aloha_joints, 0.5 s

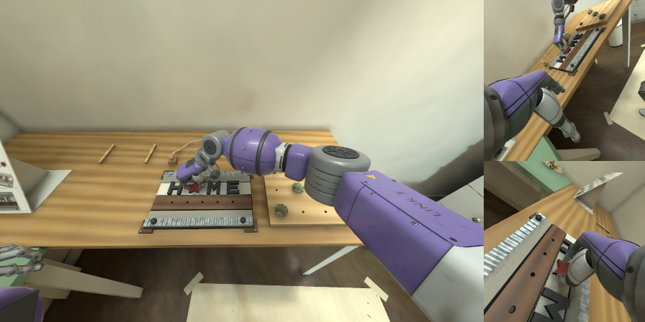R joints 93 2 -89 63 91 -48 -37, 490 173 11, 0 1 -100, 1 100 1, 13, tips 15 27 124, 15 65 125, 7 45 63, -11 43 55. L joints -32 33 72 122 96 -83 -52, 190 458 108, 0 0 -100, -86 50 0, 93, tips 15 8 124, 21 -98 127, 4 -102 125, -12 -103 122. Torso joints 440. Base. Head 0 47. Camera 162 0 500, 69 0 -73, 0 -100 0
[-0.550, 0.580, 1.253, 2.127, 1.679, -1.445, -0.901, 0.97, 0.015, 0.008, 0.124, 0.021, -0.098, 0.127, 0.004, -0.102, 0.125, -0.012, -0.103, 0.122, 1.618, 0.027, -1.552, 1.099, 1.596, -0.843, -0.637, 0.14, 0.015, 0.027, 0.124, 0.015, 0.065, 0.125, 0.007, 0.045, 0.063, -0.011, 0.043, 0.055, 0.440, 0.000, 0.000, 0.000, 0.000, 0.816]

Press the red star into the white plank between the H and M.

[-0.550, 0.582, 1.252, 2.125, 1.679, -1.444, -0.900, 0.97, 0.015, 0.009, 0.124, 0.021, -0.101, 0.126, 0.004, -0.103, 0.125, -0.013, -0.103, 0.122, 1.601, 0.021, -1.550, 1.079, 1.594, -0.834, -0.658, 0.00, 0.018, 0.052, 0.115, 0.019, 0.042, 0.116, 0.007, 0.045, 0.063, -0.011, 0.043, 0.055, 0.440, 0.000, 0.000, 0.000, 0.000, 0.817]
